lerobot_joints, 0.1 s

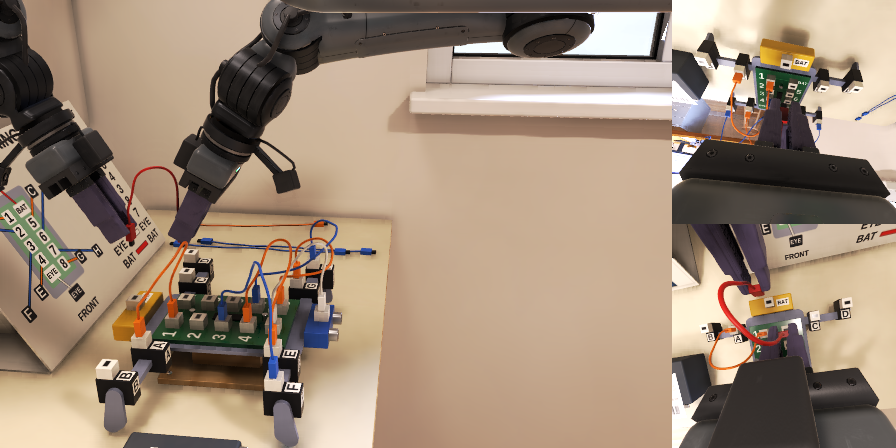R joints 56 -11 -93 77 -52 -31 77, 319 276 178, 6 48 -88, 99 -13 0, 13. L joints 27 82 -58 109 -56 14 12, 306 356 186, -7 -51 -86, 99 -14 0, 13. Torso joints 607. Base. Camera -454 96 504, 92 -2 -38, -2 -100 0
{"right_j1.pos": 56.4, "right_j2.pos": -11.1, "right_j3.pos": -92.6, "right_j4.pos": 76.9, "right_j5.pos": -52.0, "right_j6.pos": -30.7, "right_j7.pos": 76.8, "right_grip.pos": 14, "left_j1.pos": 26.7, "left_j2.pos": 82.4, "left_j3.pos": -57.8, "left_j4.pos": 109.1, "left_j5.pos": -56.0, "left_j6.pos": 13.9, "left_j7.pos": 12.3, "left_grip.pos": 14, "t1.pos": 607.4, "forward.pos": 0.0, "left.pos": 0.0, "turn_left.pos": 0.0}

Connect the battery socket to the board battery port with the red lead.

{"right_j1.pos": 55.3, "right_j2.pos": -11.4, "right_j3.pos": -93.9, "right_j4.pos": 75.4, "right_j5.pos": -49.9, "right_j6.pos": -30.6, "right_j7.pos": 75.1, "right_grip.pos": 0, "left_j1.pos": 25.7, "left_j2.pos": 81.5, "left_j3.pos": -58.6, "left_j4.pos": 107.5, "left_j5.pos": -54.8, "left_j6.pos": 13.5, "left_j7.pos": 10.8, "left_grip.pos": 0, "t1.pos": 607.3, "forward.pos": 0.0, "left.pos": 0.0, "turn_left.pos": 0.0}
